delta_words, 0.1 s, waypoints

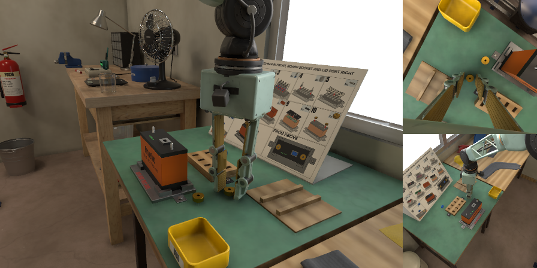R 69 295 508, 0 100 0, -80 0 60, 38. Camera 325, 1 34 94, 100 -2 0

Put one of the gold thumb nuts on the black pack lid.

R right 0 close 24
